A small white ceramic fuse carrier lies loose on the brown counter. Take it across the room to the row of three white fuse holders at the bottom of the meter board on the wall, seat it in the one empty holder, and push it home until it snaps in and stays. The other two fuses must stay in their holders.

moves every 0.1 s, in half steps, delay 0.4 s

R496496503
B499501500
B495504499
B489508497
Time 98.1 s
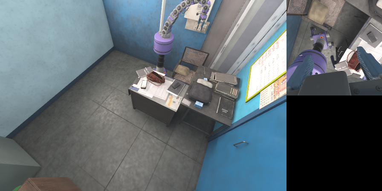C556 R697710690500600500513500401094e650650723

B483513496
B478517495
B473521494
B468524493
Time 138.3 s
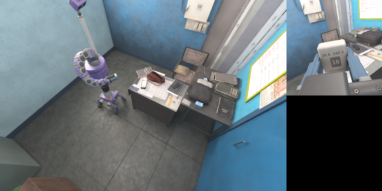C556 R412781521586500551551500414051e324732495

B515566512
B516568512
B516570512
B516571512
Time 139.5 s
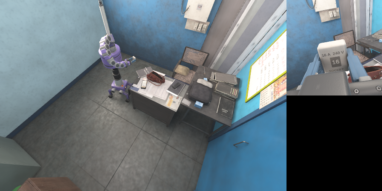C556 R467781607580500559559500420051e382732571

B517574513
B516574513
B516573513
B516572513
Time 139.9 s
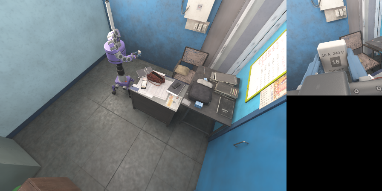C556 R485781640578500563563500422051e402732601

B516570513
B516568512
B515566511
B514565511
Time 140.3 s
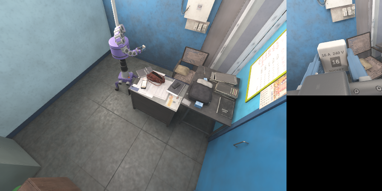C556 R502781674575500566566500425051e420732631

B514563511
B514560511
B513557510
B513555510
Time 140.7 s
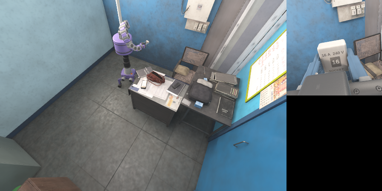C556 R516781705573500568568500427051e436732660

B512552509
B511549508
B510546508
B510542508
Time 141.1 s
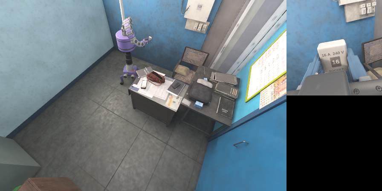C556 R527781733571500571571500429051e449732686

B509538507
B508535506
B507532505
B507528505
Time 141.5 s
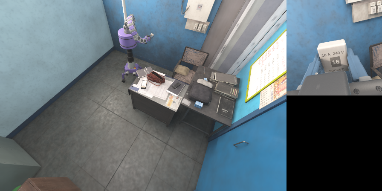C556 R536781756569500572572500431051e459732707

B506524505
B505520504
B504516503
B503512502
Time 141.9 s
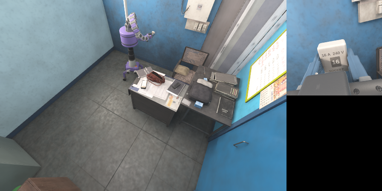C556 R541781772568500573573500432051e466732723

B502508501
B501505500
hold
hold
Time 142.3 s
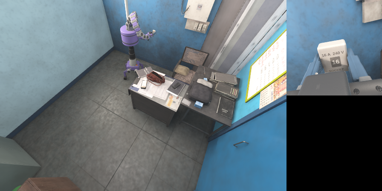C556 R545781782567500574574500433051e470732732

hold
hold
hold
hold
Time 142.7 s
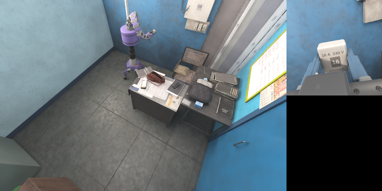C556 R545781783567500574574500433051e471732735

hold
B504499501
B511497502
B518494503
B525491505
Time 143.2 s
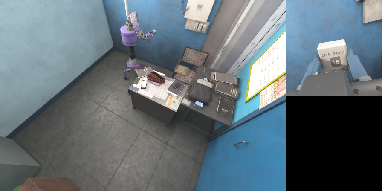C556 R545781783567500574574500433051e471732735

B532489507
B538488508
B544487509
B550485510
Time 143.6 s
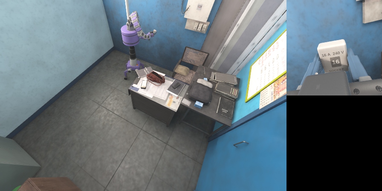C556 R549781782567500575575500433051e475732733

B555483511
B559482512
B563481512
B566480513
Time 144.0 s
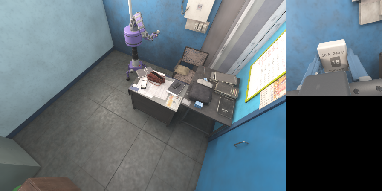C556 R566781779565500576576500435051e493732728

B568479513
B569479514
B570478514
B569479514
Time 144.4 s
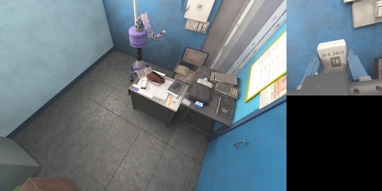C556 R592781774562500578578500438051e521732721

B569479514
B567480513
B565480513
B561481512
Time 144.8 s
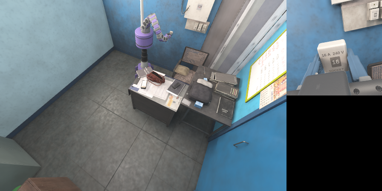C556 R623781770559500581581500441051e554732714

B557482512
B553484511
B548485510
B542487508
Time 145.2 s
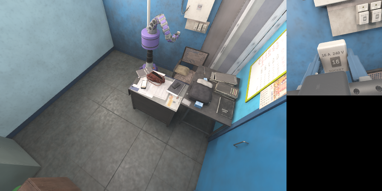C556 R654781767556500583583501444051e586732708

B536489507
B530491506
B523493505
B515495503
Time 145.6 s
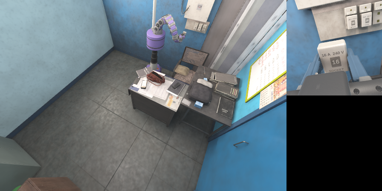C556 R678781765553500585585501447051e613732705

B508497501
hold
hold
hold
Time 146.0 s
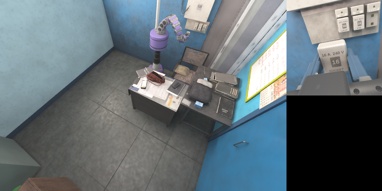C556 R692781765551500586586501449051e628732703

hold
hold
R521496506
R549494513
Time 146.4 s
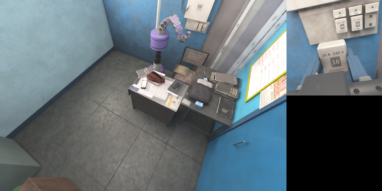C556 R694781765551500586586500449051e630732703

R577494520
R592492524
R598492527
R599492531500502500500
